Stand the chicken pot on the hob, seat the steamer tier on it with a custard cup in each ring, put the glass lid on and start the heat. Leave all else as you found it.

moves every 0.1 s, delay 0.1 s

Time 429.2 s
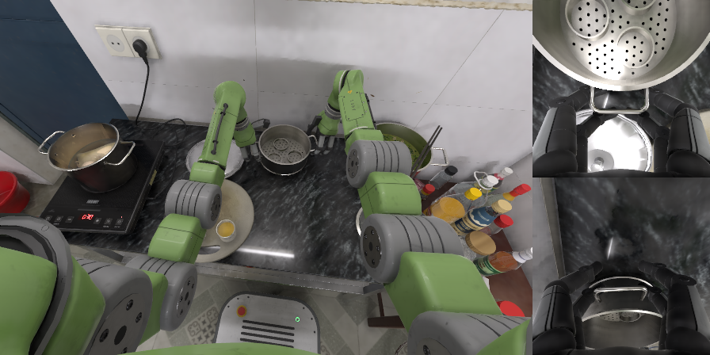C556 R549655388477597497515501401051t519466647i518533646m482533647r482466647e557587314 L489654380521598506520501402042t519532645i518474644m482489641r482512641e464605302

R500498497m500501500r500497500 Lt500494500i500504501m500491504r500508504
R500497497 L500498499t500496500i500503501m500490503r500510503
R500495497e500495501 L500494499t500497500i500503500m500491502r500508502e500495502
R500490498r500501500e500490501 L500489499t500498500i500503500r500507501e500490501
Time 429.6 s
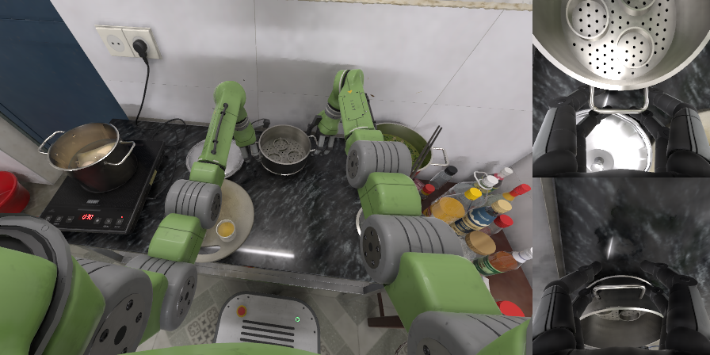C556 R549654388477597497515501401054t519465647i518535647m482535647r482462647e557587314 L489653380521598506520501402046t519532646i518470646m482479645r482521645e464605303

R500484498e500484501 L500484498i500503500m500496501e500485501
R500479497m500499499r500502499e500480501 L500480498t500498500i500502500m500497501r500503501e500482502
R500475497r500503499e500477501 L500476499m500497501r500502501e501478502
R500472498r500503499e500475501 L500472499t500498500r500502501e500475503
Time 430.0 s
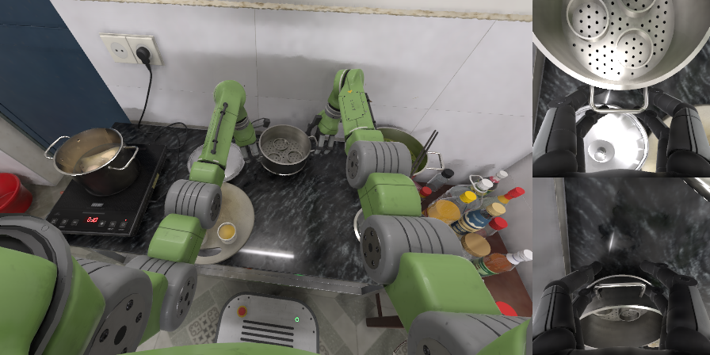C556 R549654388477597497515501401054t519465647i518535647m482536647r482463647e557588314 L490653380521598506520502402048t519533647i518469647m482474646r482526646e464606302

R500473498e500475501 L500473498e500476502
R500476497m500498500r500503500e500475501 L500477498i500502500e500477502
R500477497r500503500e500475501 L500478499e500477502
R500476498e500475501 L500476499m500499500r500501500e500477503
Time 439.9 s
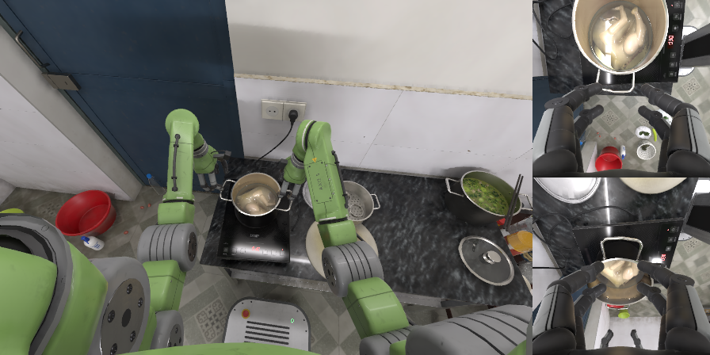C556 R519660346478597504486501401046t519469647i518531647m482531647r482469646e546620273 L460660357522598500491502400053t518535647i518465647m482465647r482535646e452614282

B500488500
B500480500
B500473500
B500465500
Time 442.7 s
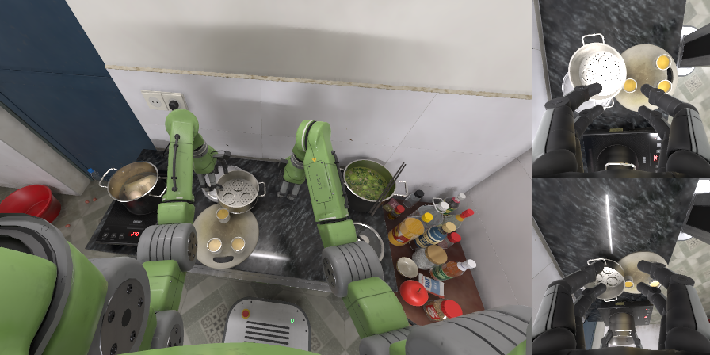C556 R518660346478597504486501401046t519469647i518531647m482531647r482469646e545620273 L460660357522598500491502400053t518535647i518465647m482465647r482535646e452614282

hold
hold
B500501500
B502508500
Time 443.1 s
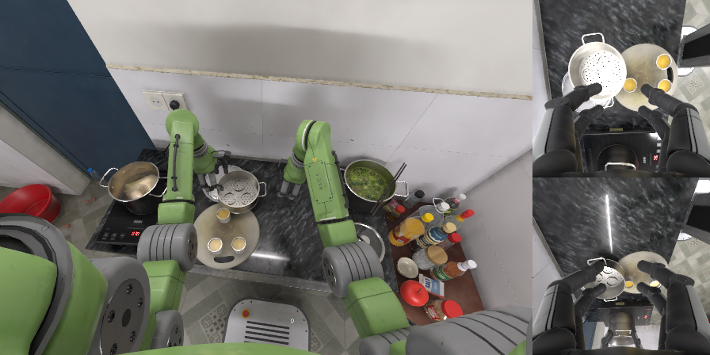C556 R519660346478597504486501401046t519469647i518531647m482531647r482469646e546620273 L460660357522598500491502400053t518535647i518465647m482465647r482535646e452614282

B504520499
B507533499
B509543499
B511549499
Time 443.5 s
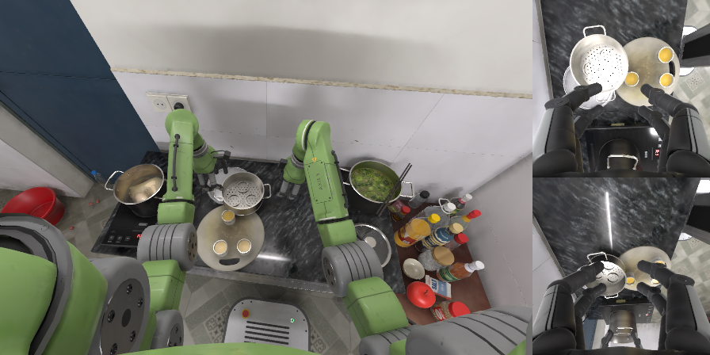C556 R517660347477597504486501401046t519469647i518531647m482531647r482469646e545620273 L458659358521598500491502400053t518535647i518465647m482465647r482535646e452614282

B511549498
B509544499
B507534499
B504522499
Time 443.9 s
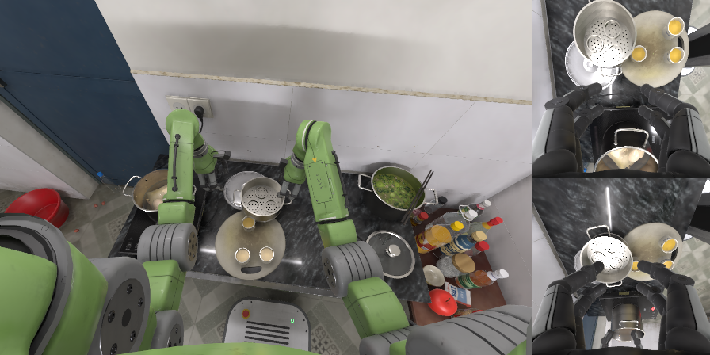C556 R520660346478598504486501401046t519469647i518531647m482531647r482469646e550620271 L461660357522597500491502400053t518535647i518465647m482465647r482535646e457614280

hold
hold
hold
hold
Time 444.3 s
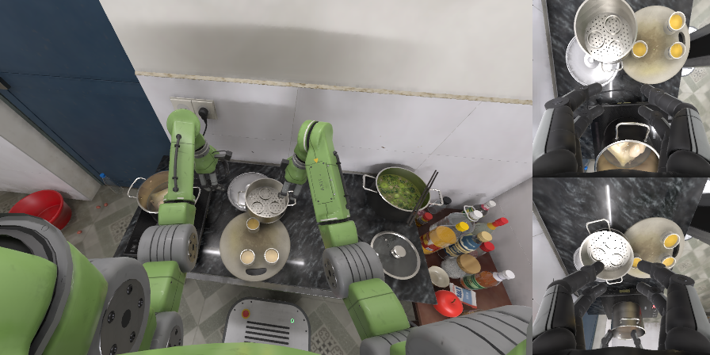C556 R520660346478597504486501401046t519469647i518531647m482531647r482469646e546620273 L461659357522598500491502400053t518535647i518465647m482465647r482535646e453614282

hold
hold
hold
hold
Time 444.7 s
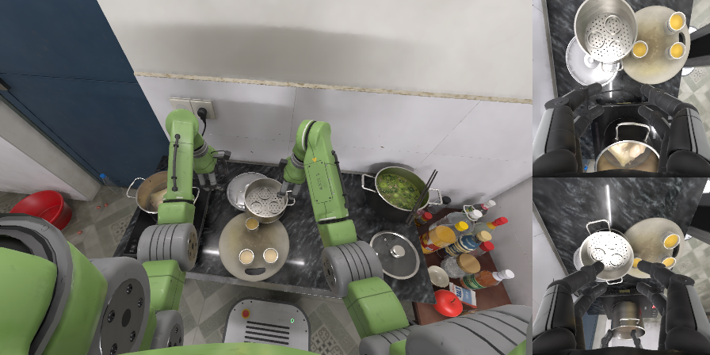C556 R519660346478597504486501401046t519469647i518531647m482531647r482469646e546620273 L460660357522598500491502400053t518535647i518465647m482465647r482535646e453614282

hold
hold
hold
R500502499 L500502499
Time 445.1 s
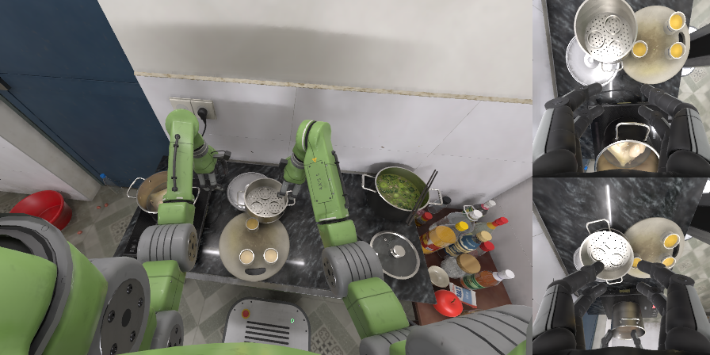C556 R519660346478597504486501401046t519469647i518531647m482531647r482469646e545620273 L460659357522598500491502400053t518535647i518465647m482465647r482535646e452614282

R499509499e500509501 L499509499e500509501
R500517499e500517501 L499518499e500518501
R500524499e500523501 L500524499e500523501
R501526499e500524501 L501525499e500524501
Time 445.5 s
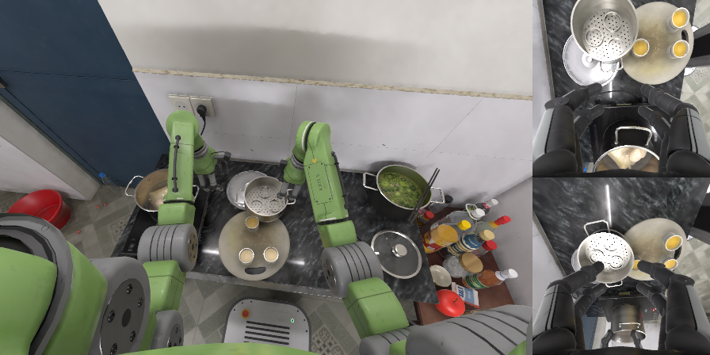C556 R519661346478597504486501401046t519469647i518531647m482531647r482469646e546619273 L460661357522598500491502400053t518535647i518465647m482465647r482535646e453613282

R501523499e500523501 L502523499e500523501
R501521499e500522501 L501521499e500522501
R500520499e500521501 L500520499e500522501
R500518499e500520502 L500518499e500521501
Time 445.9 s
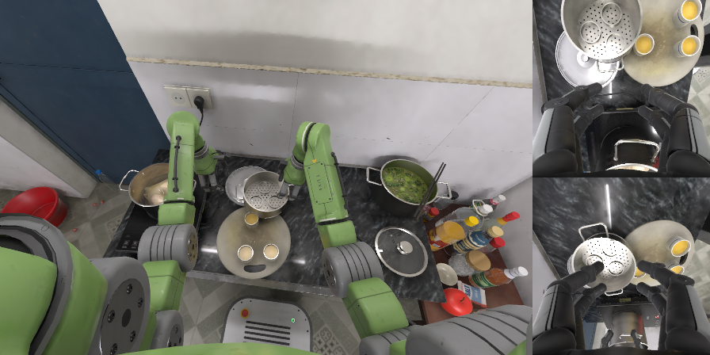C556 R519662346478597504486501401046t519469647i518531647m482531647r482469646e546619273 L460661357522598500491502400053t518535647i518465647m482465647r482535646e452613282

R500511499e500515502 L501511499e500515502
hold
hold
L500499498
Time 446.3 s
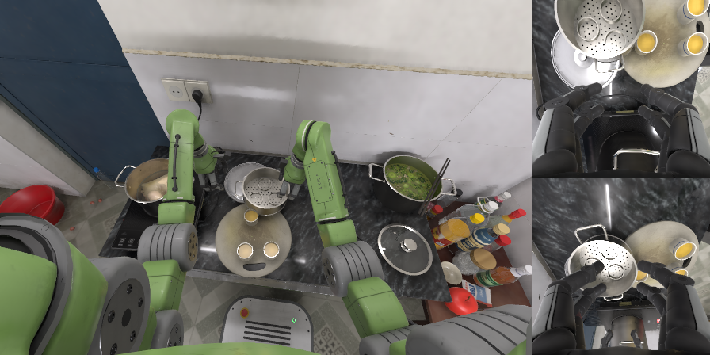C556 R519660346478597504486501401046t519469647i518531647m482531647r482469646e546620273 L460660357522598500491502400053t518535647i518465647m482465647r482535646e453614282

hold
hold
R501501499501497500500t500506500i500495500m500495500r500505500 L503501501500497501500t500495500i500505500m500505500r500495500
R501503500501495499500 L506502503500495501500t500489500i500511500m500511500r500490500
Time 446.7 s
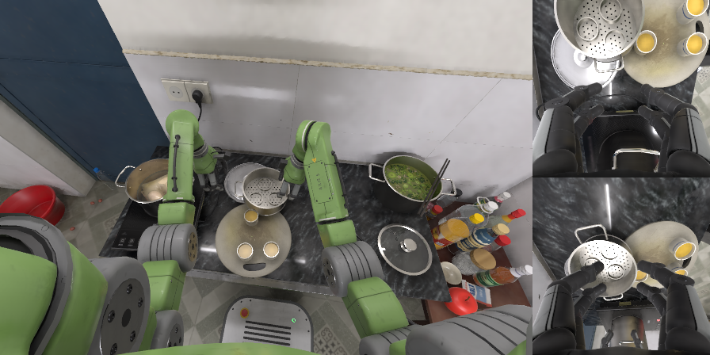C556 R519660347478597504486501401046t519469647i518531647m482531647r482469646e546620273 L460660357522598500492502400053t518535647i518465647m482465647r482535646e452614282

R501505499502493499500t500506500i500495500m500495500 L508503505499493502500t500495499i500507499m500507499r500493499
R500506499502491499500t500501500i500499500m500499500r500501500 L509504506499491502500t500485496i500522494m500522494r500478494
R501507499503489499500t500507498i500491498m500491498r500509498 L510505507499489502500t500497500i500503500m500502500r500497500
R501507499503488499500t500501500i500498500m500498500r500502500 L511506507499487503500t500494499i500508499m500508499r500493499
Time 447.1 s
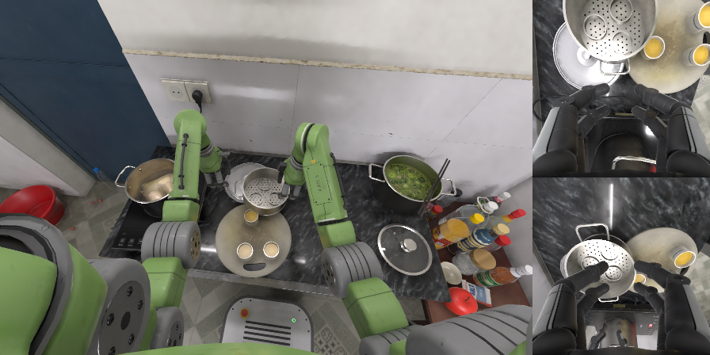C556 R519663347479598504498504400035t519475647i518526647m482527647r482473646e545621273 L463662360519598501503500400025t518522645i518480644m482480644r482520644e454614284

R501508499503487498500t500505499i500494499m500494499r500505499 L513506508499486503500t500503502i500494503m500494503r500506503
R501509499503486498500t500498501i500502501m500502501r500499501 L514505509500486503500t500502501
R501510499504486498500r500499501 L514506509499486503500
R502510499504485498500 L514507510499485504500
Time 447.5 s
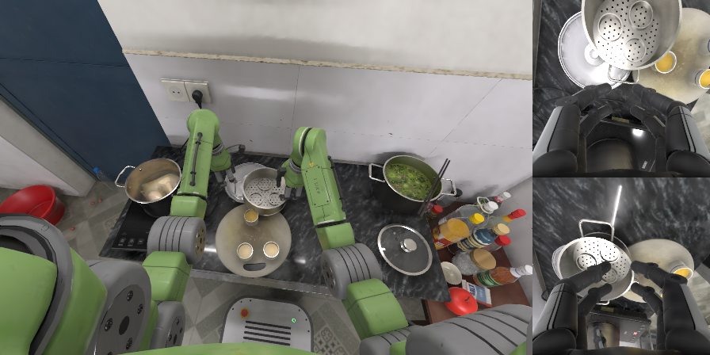C556 R519667347480598504518508402027t519478646i518522646m482522646r482477646e545621272 L468665364514599502523499403029t518523646i518478647m482478646r482523646e456614286

R502509500504485499500m500501500 L514508511499484504500i500499500
R501509500504485499500 L514508511499484504500
R501509499504484498500 L515507511499484503500
R501510498504484498500 L515507510500484503500
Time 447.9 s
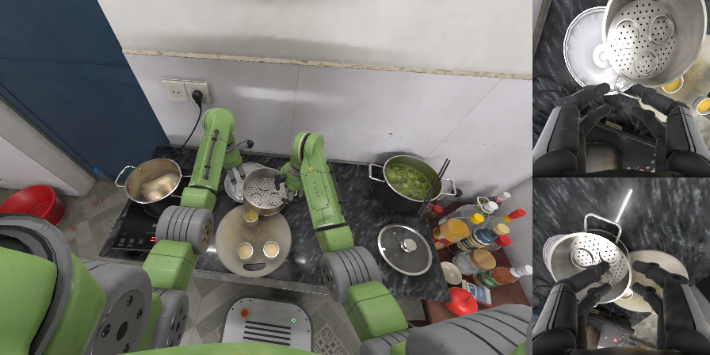C556 R520671347481598506540513409031t519477647i518523647m482524647r482476647e545623271 L474668369508600502546498411031t518523647i518476647m482477647r482523647e460613291

R501509498504485498500 L514506510500485503500
R501509499504486498500 L514506509499486503500
R501508499503487499500 L513505509499487503500
R501508499503488499500 L512506508499488503500
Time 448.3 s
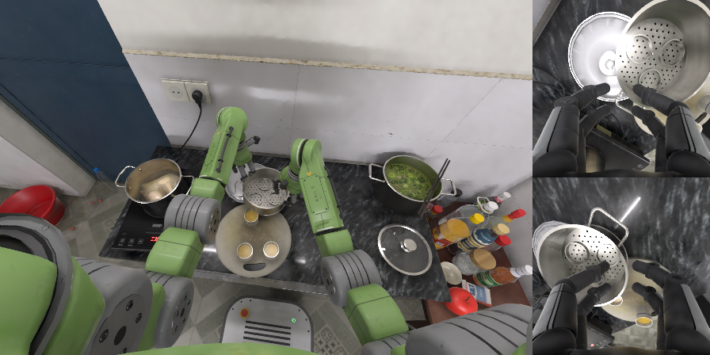C556 R521675347483598507559516421031t519477647i518523647m482524647r482476647e545624269 L480671373503600501564499423031t518523647i518476647m482477647r482524647e463611297

R501507499503489499500 L511505507500488503500
R500506498503490499500 L510504506500490502500
R500504498502492499500 L508503505500492502500
R501503499502494499500 L506502504500493501500
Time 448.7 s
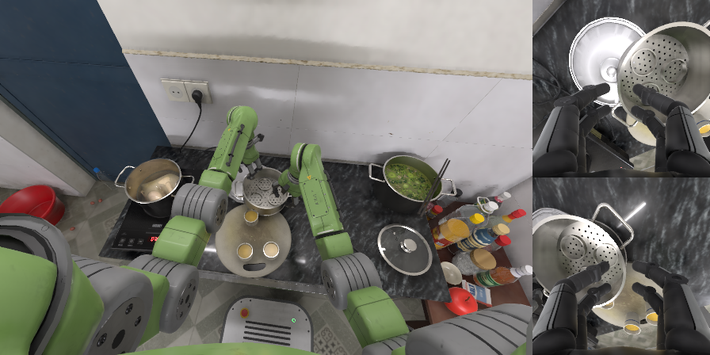C556 R521679347483598508571518432031t519477647i518523647m482524647r482476647e545625268 L484674376499600500575501434031t518523647i518476647m482477647r482524647e467608302

R501502500 L503501501
R500501499500499500500
L500499499
hold
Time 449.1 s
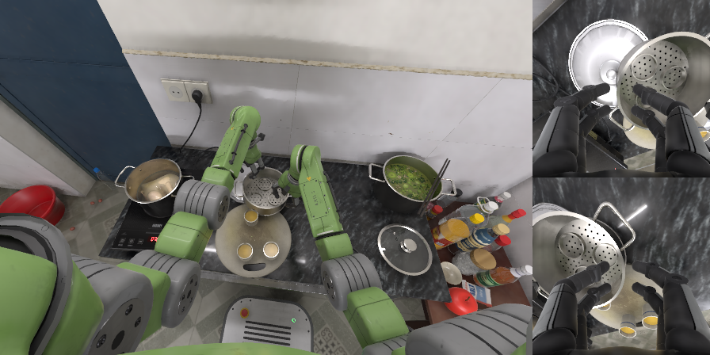C556 R522680347483598508574518435031t519477647i518523647m482524647r482476647e546625267 L485675377498600500579502438031t518523647i518476647m482477647r482524647e468607303

hold
hold
R500499500
L500500500
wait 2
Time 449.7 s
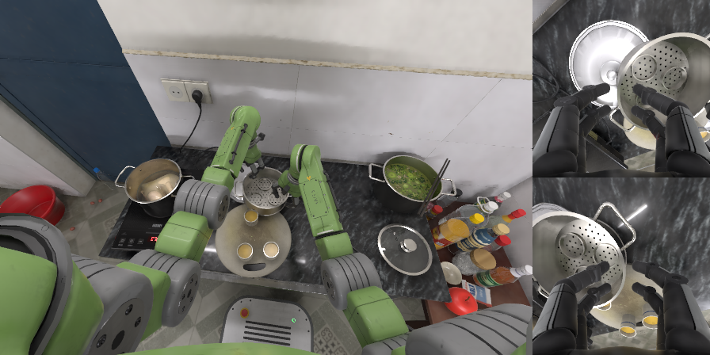C556 R522679347483598508574518435031t519477647i518523647m482524647r482476647e545625268 L485675377498600500578502438031t518523647i518476647m482477647r482524647e468607304

hold
R500503499 L500503499
R500507499 L499507499
R499511499 L499511499500500501500
R498514499 L499512500e501507503
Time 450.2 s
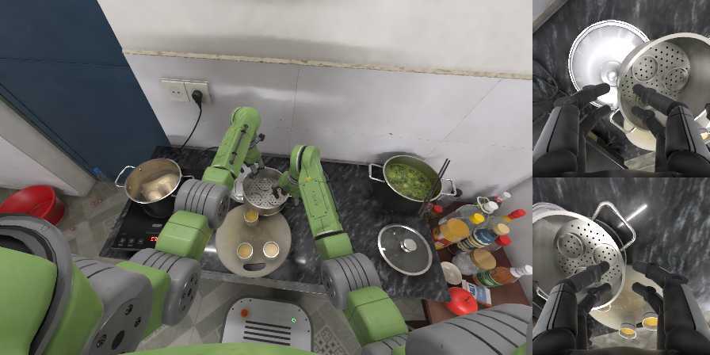C556 R521681347484598508574518435031t519477647i518523647m482524647r482476647e546626268 L485676378498600500578502438031t518523647i518476647m482477647r482524647e468608304

R499515499e499504500 L499514500
R500514499 L499513499
R499511499501500500500 L499510499
R500510498 L498510498
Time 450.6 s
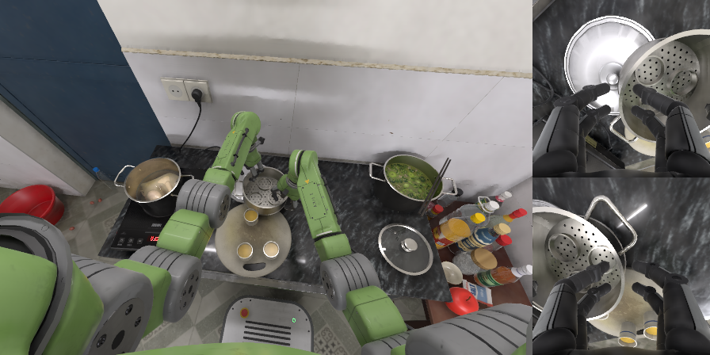C556 R521686347483598508574518435031t519477647i518523647m482524646r482476647e545626268 L485681378497600500579502438031t518523647i518476647m482477647r482524647e468609305

R500505498 L499505499
hold
hold
hold
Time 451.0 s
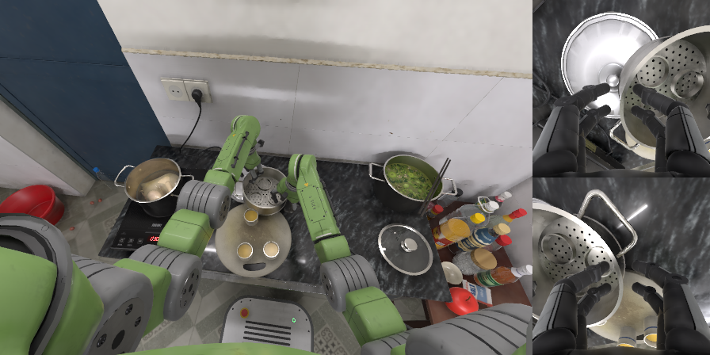C556 R521689347484598508574518435031t519477647i518523647m482524646r482476647e545627267 L484684378497600500578502438031t518523647i518476647m482477647r482524647e468610305

Rt500506500i500495500m500495500r500505500 Lt500495500i500505500m500505500r500495500
hold
Rt500506500i500495500r500505500 Lt500495500i500505500m500505500r500495500
Rt500506500i500495500m500495500r500505500 Lt500495500i500505500m500505500r500495500
Rt500506500i500495500m500495500r500505500 Lt500495500i500505500m500505500r500495500
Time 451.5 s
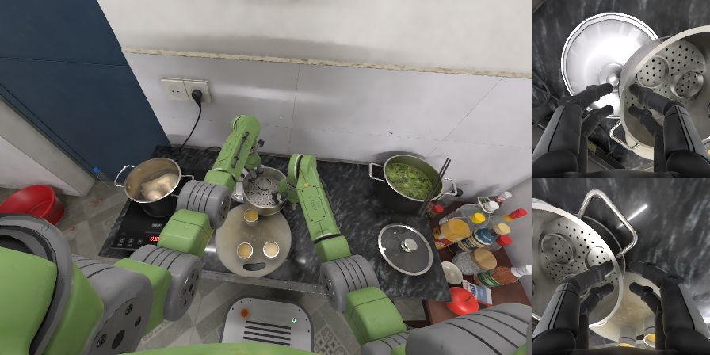C556 R521689347484598508574518435020t519483647i518519647m482519646r482481647e545628267 L484684378497600500578502438021t518518647i518481647m482481647r482519647e468610305

Rt500506500i500495500m500495500r500505500 Lt500495500i500505500m500505500r500495500
Rt500506500i500495500m500495500r500505500 Lt500495500i500506500m500505500r500495500
Rt500503500i500495500m500495500r500505500 Lt500495500i500505500m500505500r500495500
Rt500500499i500495500m500495500r500505500 Lt500495500i500506500m500505500r500495500
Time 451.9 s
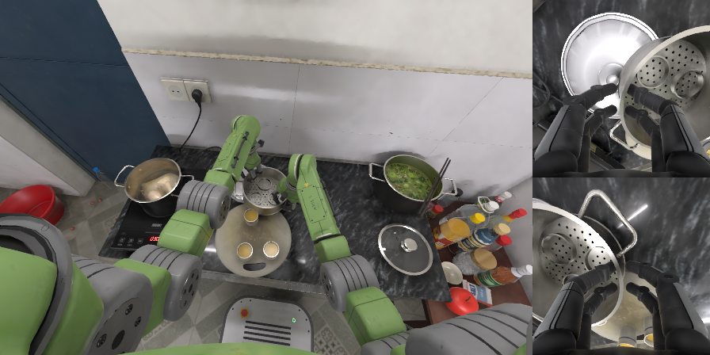C556 R521689347484598509574518436008t519489647i518513647m482514647r482487647e545628267 L484684378497600500578502438009t518512647i518487647m482487647r482513647e468610305

Ri500494500m500495500r500506500 Lt500501500i500506500m500505500r500495500
Ri500494500m500495500r500506500 Li500506500m500505500r500500499
Ri500495500m500495500r500501500 Li500503500m500506500
Ri500498499m500498499r500504498 Lt500486494i500517491m500516491r500482491
Rt500513494i500482490m500483491r500520489 Lt500474487i500531479m500530480r500466480
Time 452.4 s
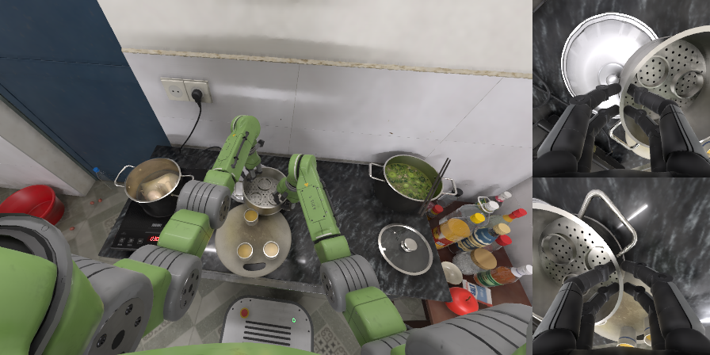C556 R521689347484598508574518435004t519488647i518508648m482509647r482490648e545627267 L484684378497600500578502438004t518513647i518492648m482492647r482512647e468610305

Rt500524487i500467478m500468479r500536477 Lt500467480i500540468m500539468r500456469
Rt500531481i500459468m500460469r500544467
Rt500529482i500460469
Rr500542468
R500498499m500461471 Lr500459470
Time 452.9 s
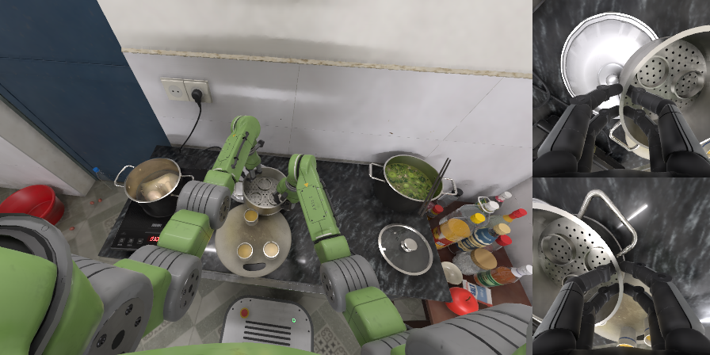C556 R521689347484598508574518435000t518491645i518505646m482506645r482492646e545628267 L484684378497600500578502438000t518509646i518494646m482494645r482509646e468610305

R501496499 L500496500
R501492500500500499500 L500493500
R501490500 L500491500500500499500
R500488500 L499489500
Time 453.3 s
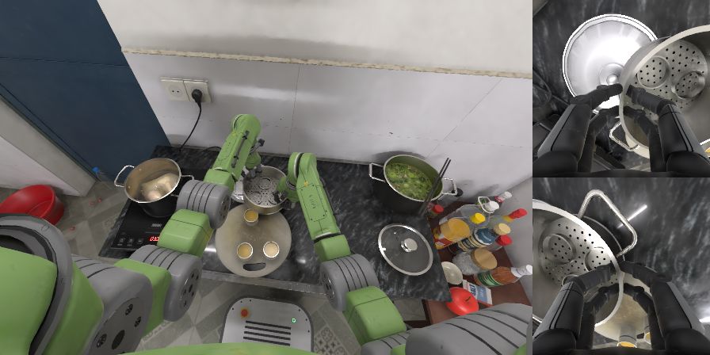C556 R521687347485598508574517435000t518491645i518505646m482506645r482492646e545627267 L484683378497600500578502438000t518509646i518494646m482494645r482509646e468609305

R500486500500500499500 L499488500499500499500
R500485500 L500487500
R499483500499501498500t500523487i500467477m500467478r500536476 L500485501499501498500
R497480498498502498500t500520489i500471481m500472482r500532480 L499484500499502498500
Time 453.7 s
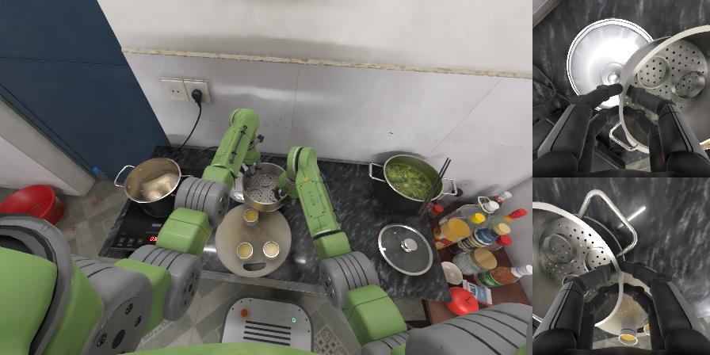C556 R521682348486599508574516435000t518491645i518505646m482506645r482492646e545625268 L485678379499600499578500438000t518509646i518494646m482494645r482509646e468607305

R495477497499503498500t500523487i500467478m500468479r500535477 L498483500499502497500
R494477496499503497500t501526484i500464473m500464474r500539472 L499482500498503497500
R494478496499503497500t501528482i500461469m500461471r500542468 L499482499498503497500
R495479496499503498500 L498483498499503498500m500538471
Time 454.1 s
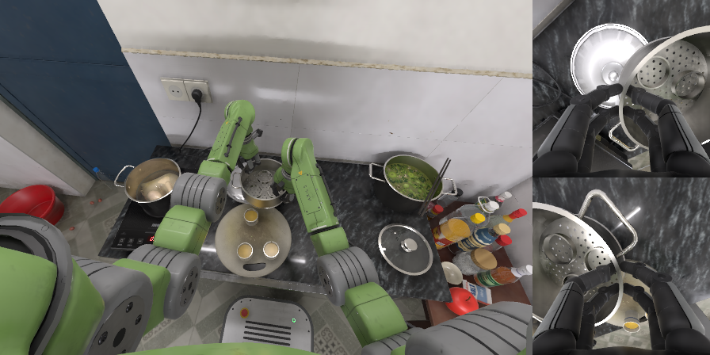C556 R519673347490599506572512432000t518491645i518505646m482506645r482492646e543622270 L484671379503600497576496435000t518509646i518494646m482494646r482509645e467604306

R494481494499503499500 L498485497499503499500
R493483491499504499500 L498484496499504499500e499498500
R493484490500504500500 L497485494500504499500
R492484489500503500500 L495486492500504500500
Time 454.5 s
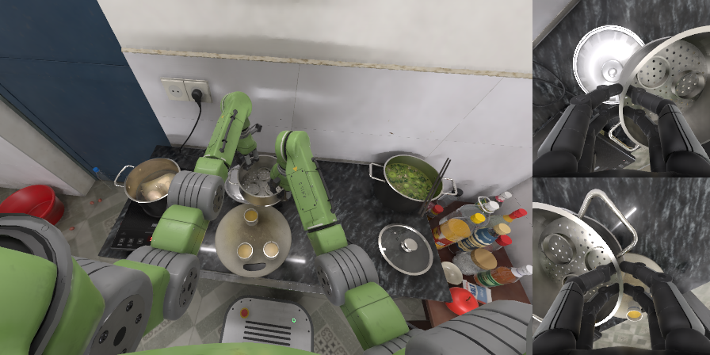C556 R516665344492600506569509428000t518491645i518505646m482506645r482492646e542619270 L483665378505600496572494431000t518509646i518494646m482494646r482509645e466602306

R490485487500503500500 L494486491500503500500
R489487487500504499500 L493487490499503500500
R489490487500503499500 L493489491499503499500
R489490488500503500500 L493491491500503499500
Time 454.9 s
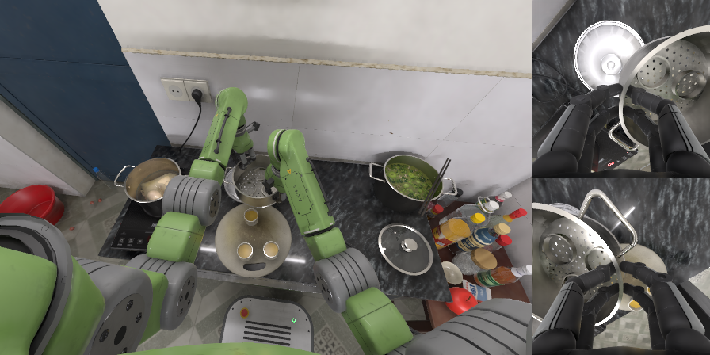C556 R512660340494600506565509425000t518491645i518505646m482506645r482492646e541618267 L480659375505600496568494427000t518509646i518494646m482494646r482509645e464602303

R490492489500503500500 L493492491500503500500
R491493490500502500500 L493493492
R492494491500502500500 L495494493499502500500
R495495493 L496495494
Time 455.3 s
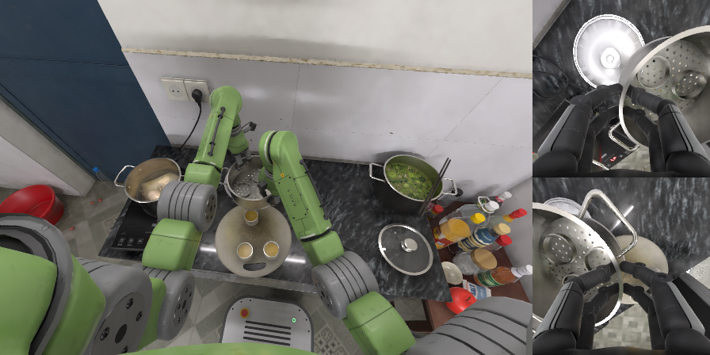C556 R508657335494600506562509422000t518491645i518505646m482506645r482492646e540617265 L477657372505600496566494425000t518509646i518494646m482494646r482509645e463601300

R497497495 L498497495
hold
hold
hold
hold
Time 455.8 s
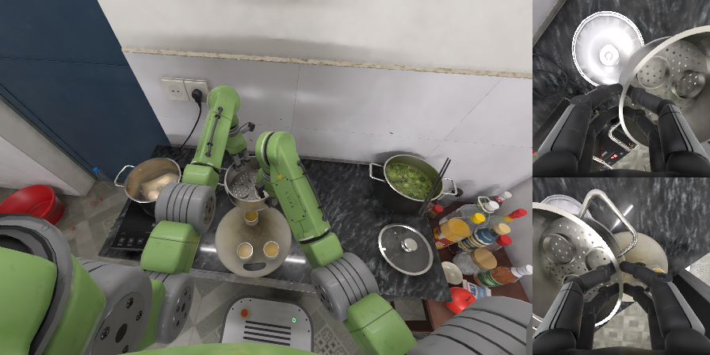C556 R506656334494600506562509422000t518491645i518505646m482506645r482492646e539617264 L476656371505600495565493424000t518509646i518494646m482494646r482509645e462601299

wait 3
R501497499e500497501 L501497498e500498501
R501491499e500491501 L501491498e500492501
R500482499e500484502 L501482498e500485502
R500475499e499479503 L501475498e500479502
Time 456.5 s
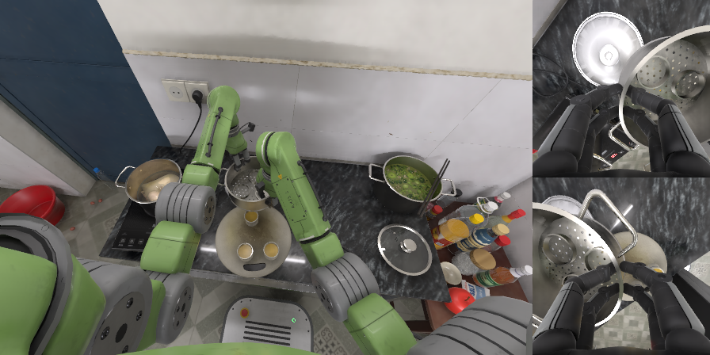C556 R507656334494600506562508422000t518491645i518505646m482506645r482493646e539617264 L477656371505600495565493424000t518509646i518494646m482494646r482509645e462602299

R500475499e499478502 L501475498t502470480i499539470m499538472r499459470e500477502
R500477499e500478502 L501477498e500478502
R500477499e500478502 L501478499i499539471m499538472r499459470e500478502
R500477499e500478502 L501478499e500478502
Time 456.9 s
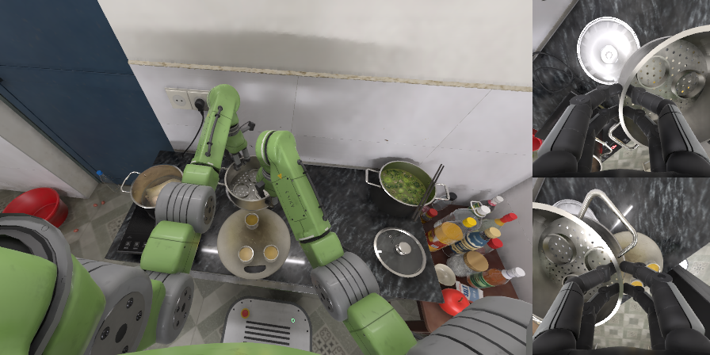C556 R506655334494600506562509422000t518491645i518505646m482506645r482493646e539617264 L477655371505600495565493424000t518509646i518494646m482494646r482509645e462602299

R500478499e500479502 L500478499e500478501
R500483499e500481501 L500482498e500481501
R500490499e500488501 L500489498e500487501
hold
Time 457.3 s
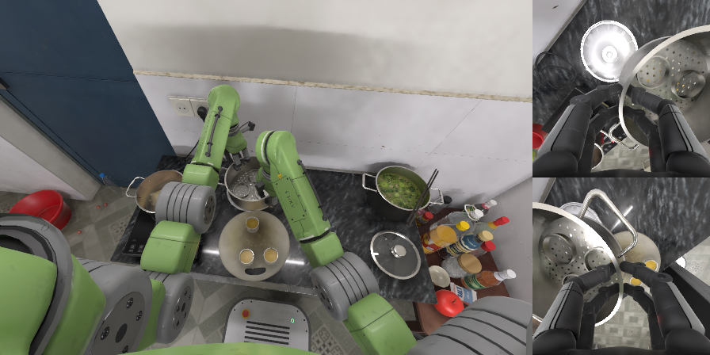C556 R506656334494600506562508422000t518491645i518505646m482506645r482492646e539617264 L476656371505600495565493424000t518509646i518494646m482494646r482509645e462602299

hold
hold
Li499539470m499538471r499459469
Li499539470m499538471r499459469
